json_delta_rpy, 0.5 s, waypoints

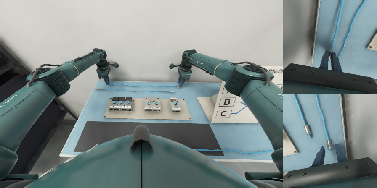R 628 -283 37, 0 -5 -100, 100 -2 0, 32. L 637 250 39, 0 5 -100, -100 1 0, 10. Base. Head 0 48. Camera 108 0 497, 67 0 -74, 0 -100 0

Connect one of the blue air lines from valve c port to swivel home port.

{"right": {"position": {"x": -0.2, "y": 1.6, "z": -25.0}, "rotation": {"roll": 0.0, "pitch": -0.5, "yaw": 0.5}}, "left": {"position": {"x": -0.3, "y": 0.2, "z": 0.5}, "rotation": {"roll": 0.0, "pitch": 0.0, "yaw": 0.1}, "grip": 0.00}, "base": {"forward": 0.0, "left": 0.1, "turn_left": 0.0}}
